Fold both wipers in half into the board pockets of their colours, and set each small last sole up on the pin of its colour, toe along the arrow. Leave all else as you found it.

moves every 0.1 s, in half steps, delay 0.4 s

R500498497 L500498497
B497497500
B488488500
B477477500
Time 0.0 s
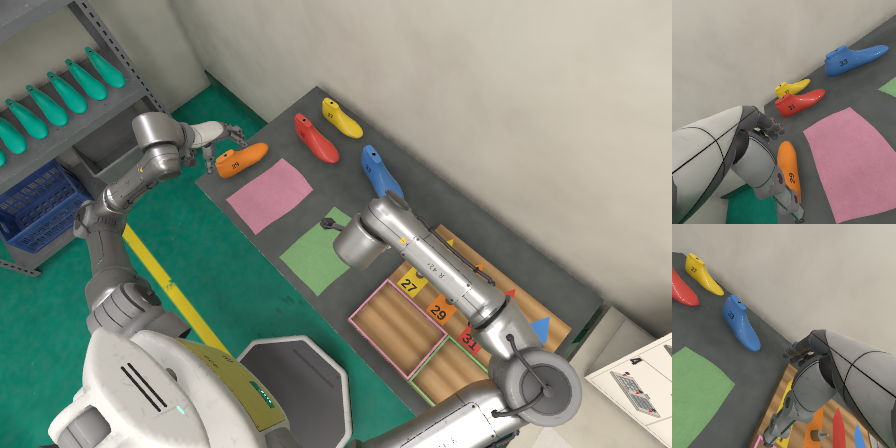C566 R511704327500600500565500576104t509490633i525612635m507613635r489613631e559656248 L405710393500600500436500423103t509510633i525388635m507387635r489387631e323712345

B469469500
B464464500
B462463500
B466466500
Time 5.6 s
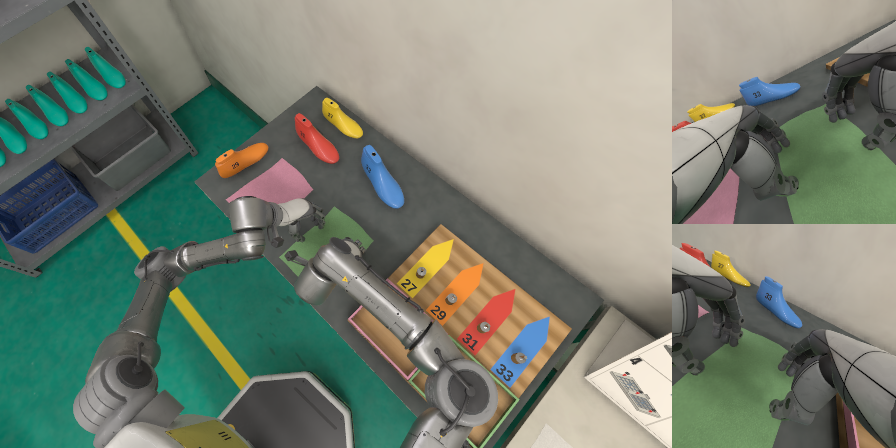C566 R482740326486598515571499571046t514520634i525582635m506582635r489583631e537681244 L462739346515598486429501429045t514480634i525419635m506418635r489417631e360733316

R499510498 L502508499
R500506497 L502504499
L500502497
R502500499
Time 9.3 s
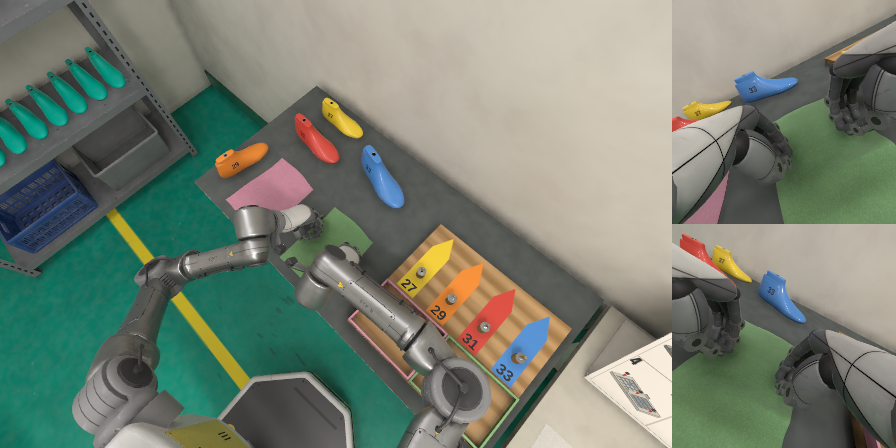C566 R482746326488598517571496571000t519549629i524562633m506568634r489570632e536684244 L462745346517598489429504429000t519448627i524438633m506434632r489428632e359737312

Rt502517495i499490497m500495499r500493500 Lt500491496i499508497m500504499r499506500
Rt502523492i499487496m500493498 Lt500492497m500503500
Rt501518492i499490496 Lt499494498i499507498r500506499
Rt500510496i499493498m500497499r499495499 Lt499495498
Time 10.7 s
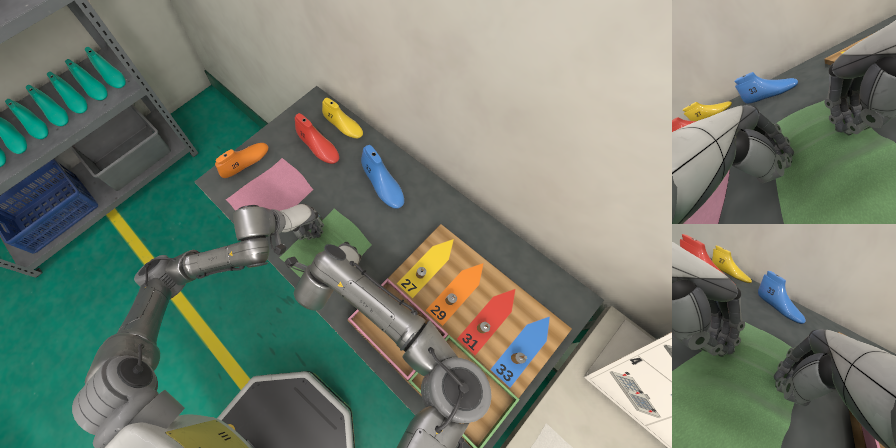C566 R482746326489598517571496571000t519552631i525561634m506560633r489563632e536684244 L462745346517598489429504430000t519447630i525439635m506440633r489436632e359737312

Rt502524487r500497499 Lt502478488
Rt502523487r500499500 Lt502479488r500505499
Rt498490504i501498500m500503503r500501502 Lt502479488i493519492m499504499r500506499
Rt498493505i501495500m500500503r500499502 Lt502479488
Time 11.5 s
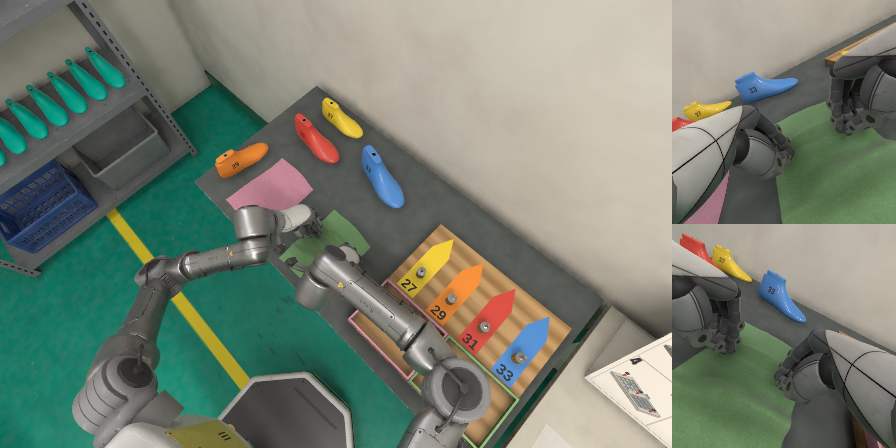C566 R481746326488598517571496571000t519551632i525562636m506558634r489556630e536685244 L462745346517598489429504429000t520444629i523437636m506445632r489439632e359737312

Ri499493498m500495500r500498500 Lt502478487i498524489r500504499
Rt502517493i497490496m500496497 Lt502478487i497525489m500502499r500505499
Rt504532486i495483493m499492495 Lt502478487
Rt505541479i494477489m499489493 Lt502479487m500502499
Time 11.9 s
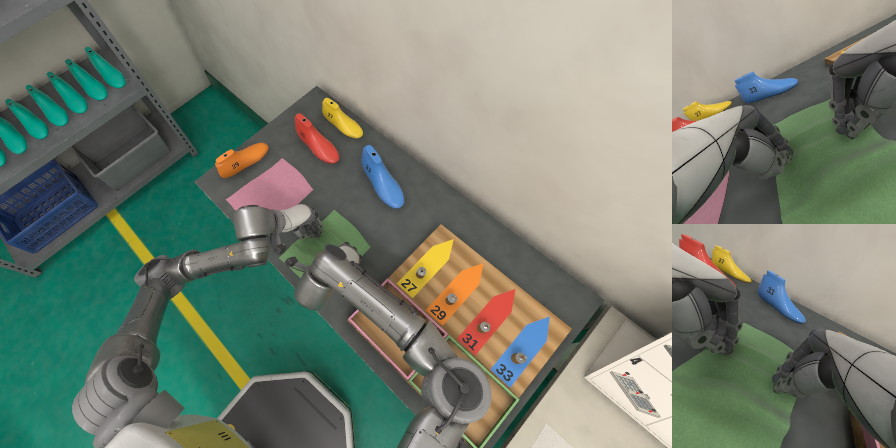C566 R482746326488598517571496570000t518546635i526557636m507556636r489553632e536684244 L462745346517598489429504429000t520443629i524437636m506447632r489440632e359737312

Rt505539479 Lt502479487
Rt505536480i496473487 Lt502479487m500502499
Rt504535481m499494497 Lt502479487
Rt504531483i494476489m499495497r500501500 Lt501482490i494522491m500501500r500503499
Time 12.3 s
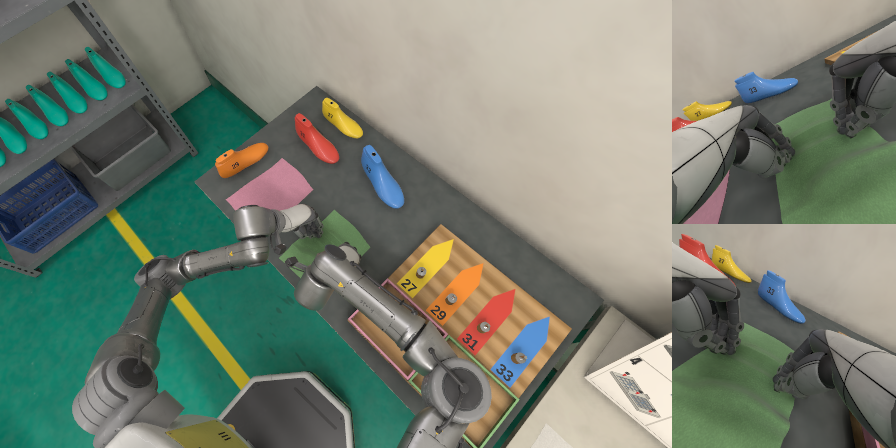C566 R482746326488598517571496571000t518550634i524558637m506554634r489552631e536684244 L462745346517598489429504429000t520442629i527438636m506447631r489441632e359737312

Rt501514493i497486494m500502500r500504500 Lt499496498i496513495m501496502r500500499
Rt498494500i499499498m501509502r500508500 Lt497512504i500505498m501492504r500497500
Rt498486501i497504499m501510502r500509500 Lt497517505i503502499m501490504r500496500
Ri498503499m500509502r500510501 Li501501499m500492503r500496500
Rr500508501 Lt498510502r500496500
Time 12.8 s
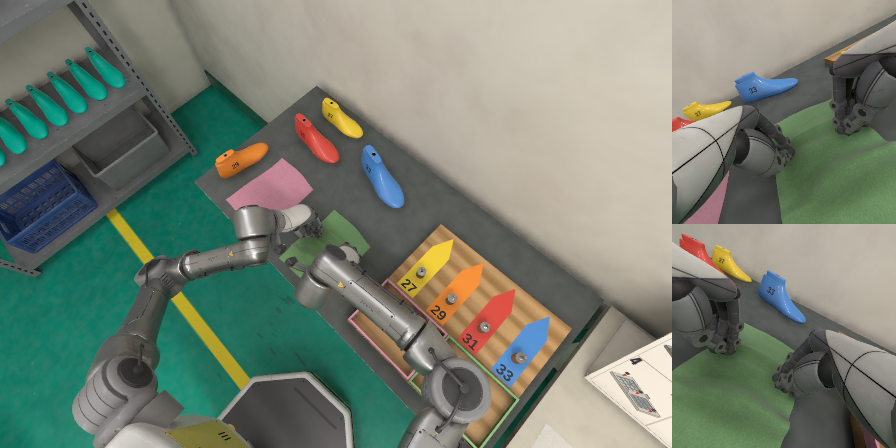C566 R482746326488598517571496571000t519553634i527559637m507550633r489552631e536684244 L462745346517598489429504429000t520443629i524437636m506448631r489442632e359737312

Rm500503501r500506501 Lr500496501
Rm499503501r500505501 Lm500496502
Rt500497500i500502500m499506501r500506501 Lt499505500i500497500m500493502r500494501
Ri500503500m499507501r500506501 Lt499506500m500491502r499493501
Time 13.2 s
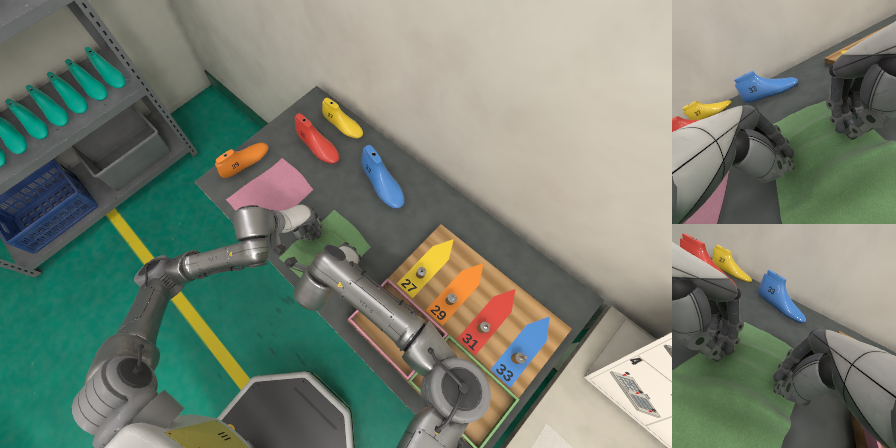C566 R481746326488598517571497571004t517541634i525562636m507560634r489561630e536684244 L462745346517598488429504429003t517459634i525438635m506441634r489439631e359737312

Rm500507502r500505501 Lt499504500m500491502r499493501
Lm501492502
Rt500497500i500503500m500506501r500505501 Lt499504500i500496500m501490502r500493501
Rt499496500i500504500m500508501r500506501 Lm501490502r500493501
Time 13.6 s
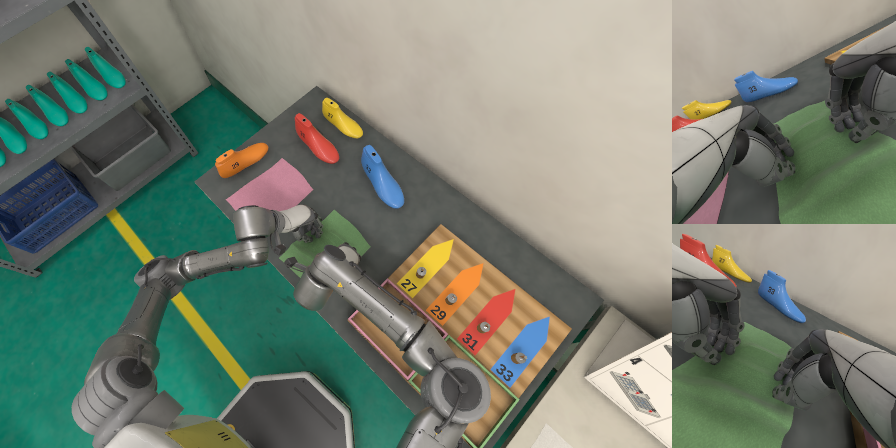C566 R481746326488598517571496570007t517539635i525562635m506562635r489565631e536684244 L462745346517598488429504429006t517461634i525438635m506440634r489437631e359737312

Ri500503500 Lm500491502
Rm500505501 Lt500502501m500493502
Rt500497500i500502500m500506501r500504500 Lt499505500i500497500m500491501r501493500
Rt499496500i500503500m501506501r500505500 Lt499506500
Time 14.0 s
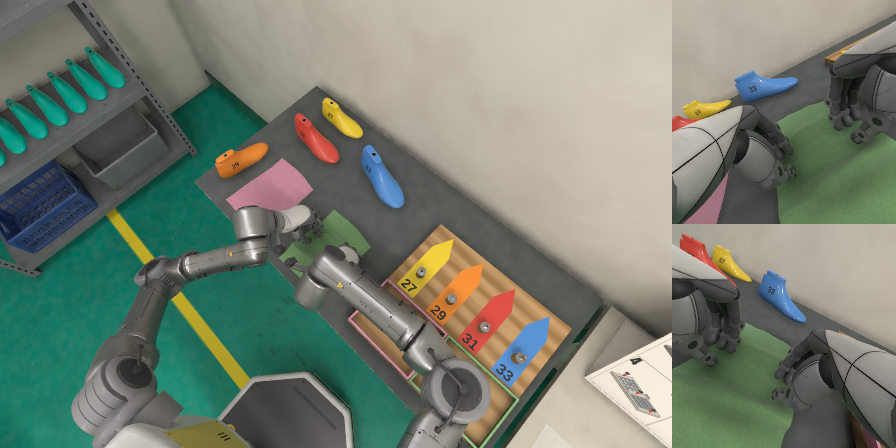C566 R481746326488598517571496570014t516536634i525565635m506566635r489569631e536684244 L462745346517598488430504429015t516465634i525434635m507434635r488432631e359737312

Ri500503500
Lt499505501m500495502r500499500
Rt499496500i500503500m500506501r500504500 Lt499508501i500496500m500492502r500497500
Rt499494500i500504500m500507501r500504500 Lt499508501r500501500
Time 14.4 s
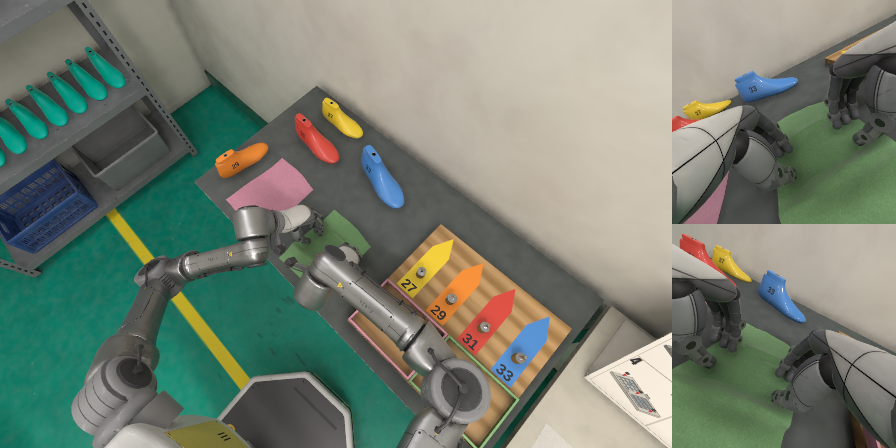C566 R481746326488598517571496570022t516532634i525569635m506572635r489573631e536684244 L462745346517598488430504429024t515469634i525430635m507427635r489425631e359737312

Rt499494500i500503500 Lt499509501r500502500
Rt499495500r500501500 Lm499494502
Rt499494500i500503500m500505501 Lt498510500i500496500m499493501r500498500
Rt499494500i500503500m500506501
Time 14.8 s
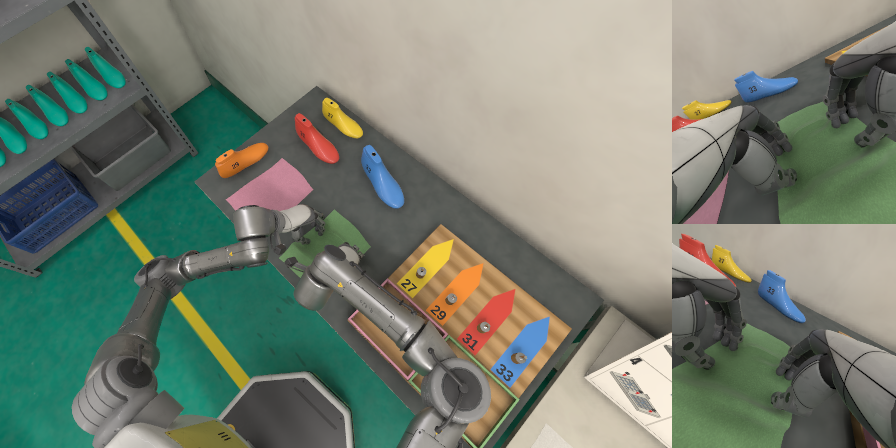C566 R481746326488598517571496570027t515530634i525572635m507575635r489576631e536684244 L462745346517598488429504429028t515471634i525428635m507424635r489422631e359737312

Rt499494500 Lt499509500
Lm500495501
Rt499493500i500504500m499507500r500503500 Lt498509500i500497500m500492501r500497500
Rt499493500
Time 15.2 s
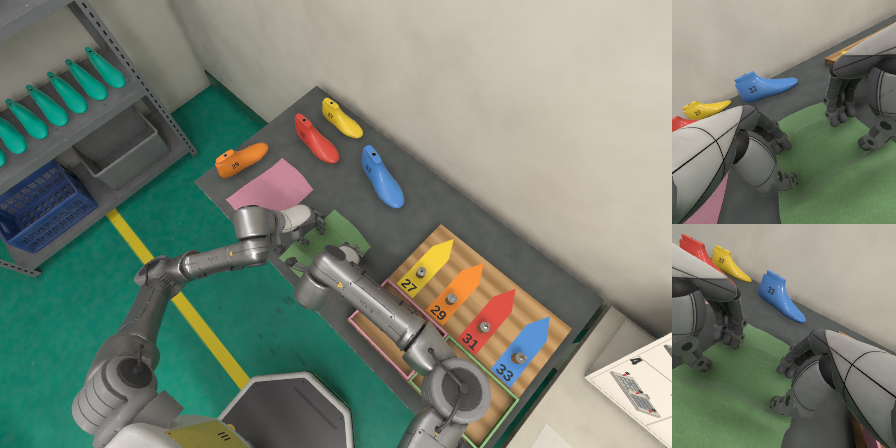C566 R481746326488598517571496570038t514524634i525576635m507579635r489579631e536684244 L462745346517598488429504429039t514477634i525423635m506420635r489422631e359737312

Rt499493500
Lm501495501
Rt499497500i500499500m500503500 Lt500499500i499502500m501499500r500502500
Rt500505500i499496500m500499500r500496500 Lt500492500i499505500m500502500r500505500
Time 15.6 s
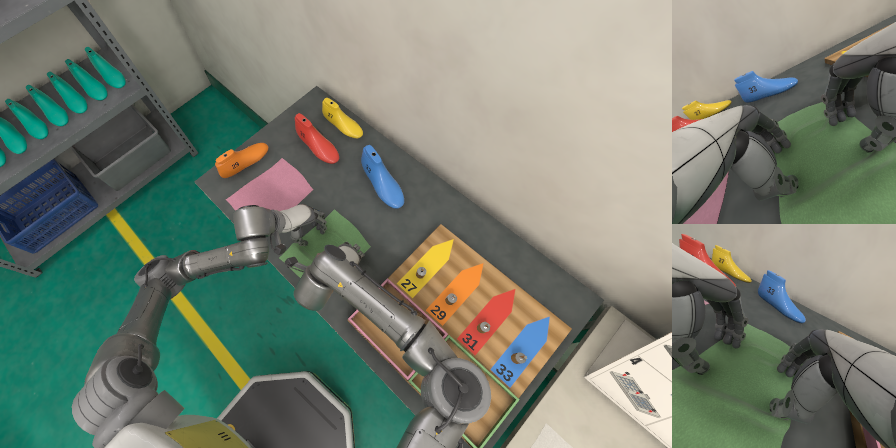C566 R481746326488598517571496570045t514521634i525580636m506584635r489581631e536684244 L462745346517598488429504429046t513481634i525420635m506417635r489419631e359737312

Rt501510499i499494499m501497499 Lt501488499i499507499m500504499
Rt501513498i499493498m500495499 Lt501488499
Rt500509499i500495499m500495500r500497500 Lt500491499m500504500r500503500
Rt499502500i500498500 Lt500497500r500503500
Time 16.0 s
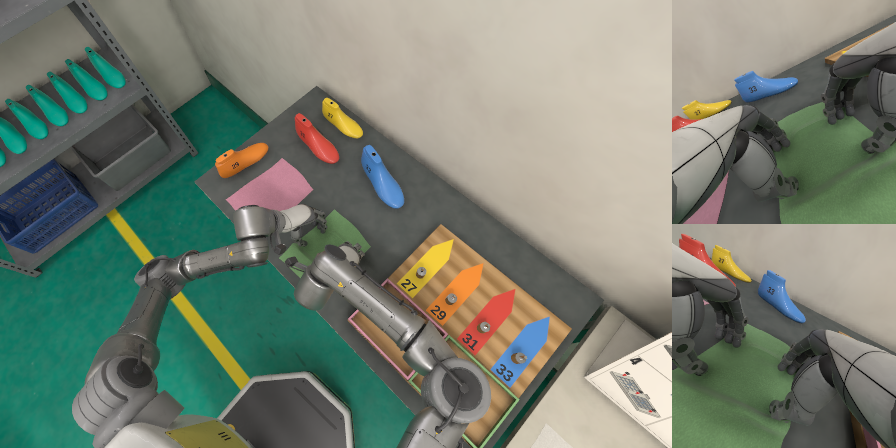C566 R481746326488598517571496570047t514520633i525580636m506587635r489581631e536684244 L462745346517598488430504429046t514480634i525421635m507416635r489420631e359737312

Rt498489502i501508502m500500501r500504500 Lr500503500
Ri501508501r500506500 Lt499502501i500500501m500502501r500503500
Lt499502501
Rt499495500i500502500r500504500 Lm500502500r499502500
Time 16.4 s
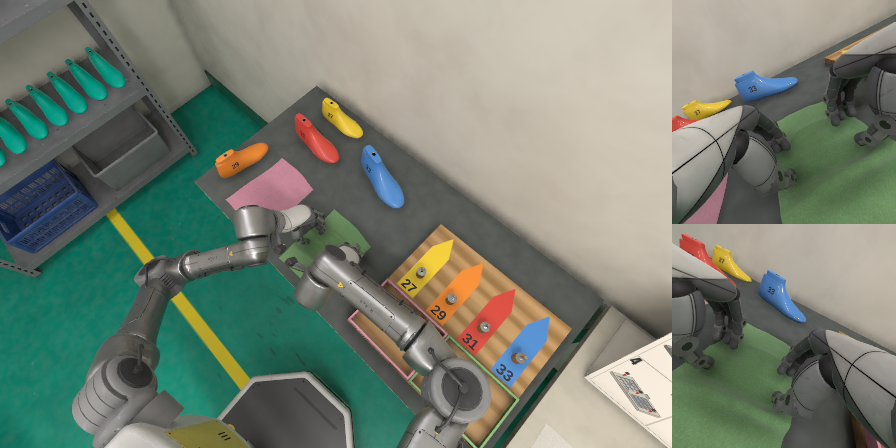C566 R482746326488598517571496571030t516531632i524573634m506581635r489578631e536684244 L462745346517598488429504429031t515470633i524426634m507420635r489424631e359737312

Rt499495500r499500500 Li501501500m500503500r499502500
Rm501500500r500499500 Lr500502500
Rt499496501r500498500 Lr500502500
Rt499496501
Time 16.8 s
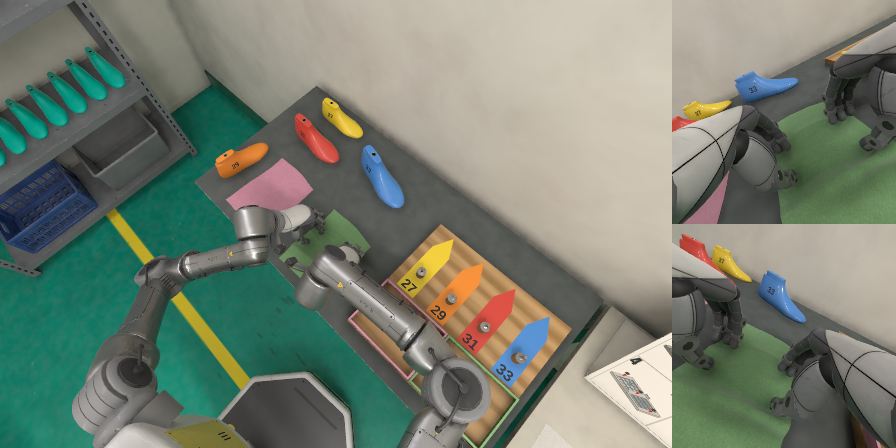C566 R481746326488598517571496570042t514523634i525581635m506582635r489583631e536684244 L462745346517598489429504429032t515472634i524426635m507421635r489427631e359737312

hold
Rt499495500
Rm499500500
R500496497 L499500496
R499492496t499495501 L499494496
R498486494501502502500e502504499 L499488496
R498482491501504502500t500502500 L499484496499504498500i500501500m500502500r500501500
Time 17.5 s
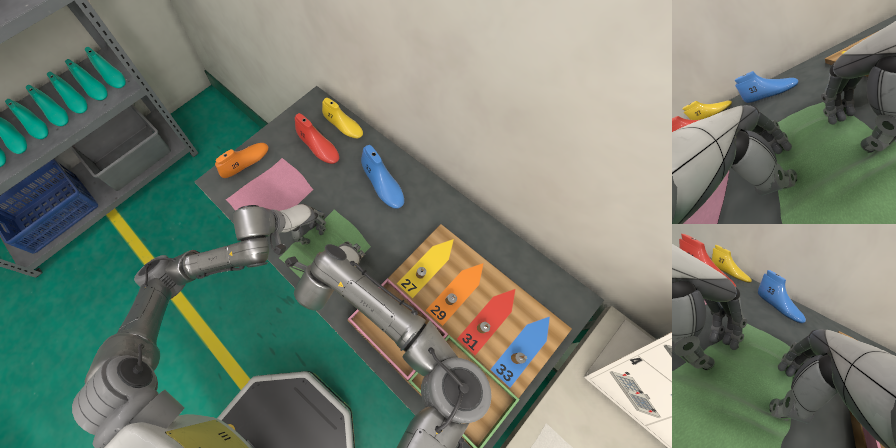C566 R482746326488598517571497570045t514521634i525582636m507582635r489582631e536684244 L462745346517598489429504429032t515472634i525426635m507421635r488430631e359737312

R494484487501506502500t501504499 L498482494499508498500t499504500i500496500m500499500r500492500
R492486484503508500500 L496484493499508498500t499507500i500492500m500495500r500488500
R493488485503508500500 L496488493499508498500r500489500
R495490488500506500500 L498490494
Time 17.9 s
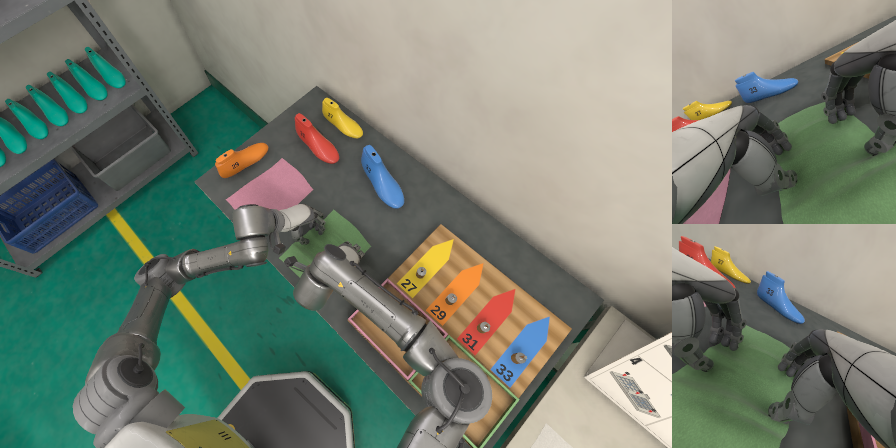C566 R481744325487598517572497569049t513516635i525582636m506582635r489582631e537684244 L462744346517598488429504430031t515473634i525427635m507424635r488430631e359736313

L499494496500502500500
R499498496 Lt500501500
hold
hold
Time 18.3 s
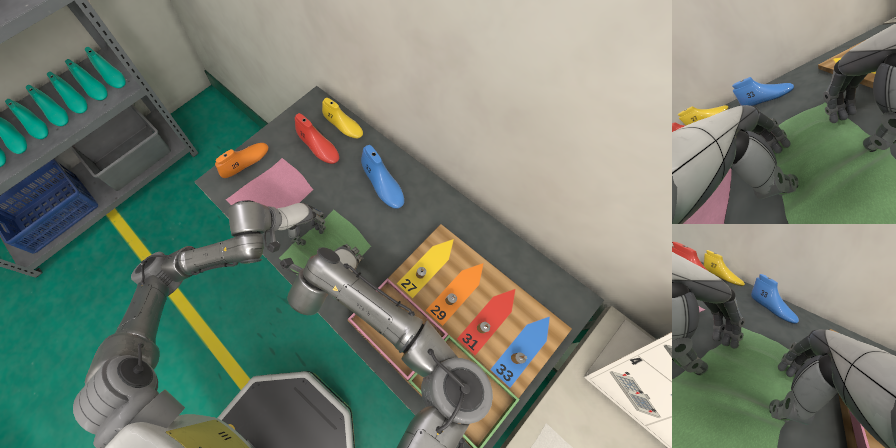C566 R480741323488597519575496566046t514520634i525582636m506582635r489582631e536683244 L461741345517597486425504434043t514479634i525419635m507419635r488419631e358735314

hold
Lt499503500i499496501m500503498r500501500
Lt498511501i497486502m499518488r500510497
Lt497521501i495480502m499530470r500532477
Lt496523499i494476498m500526458r500537456
Lt497519498i494484497m501515461r500525452
Lr501507466
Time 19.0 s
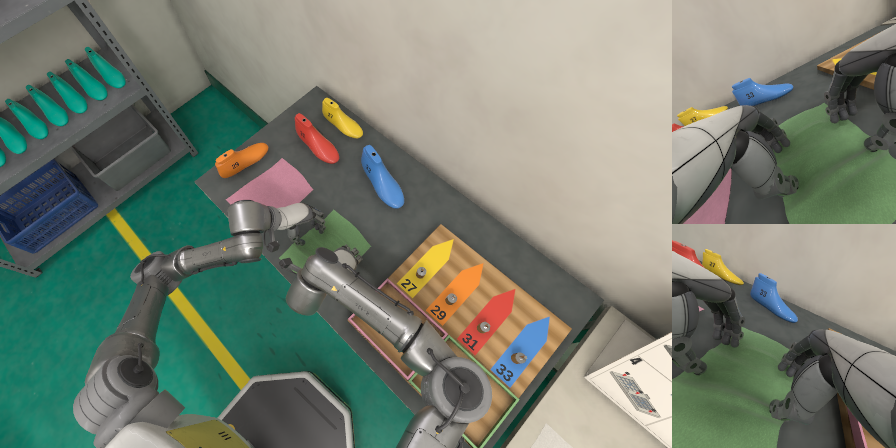C566 R480741322488597519576497565046t514520634i525582636m506582635r489582631e536683244 L461741345517597486425504434046t513481634i525418636m507419635r488418631e357734314

hold
Lm500500497r500499494
Lr500499498
hold
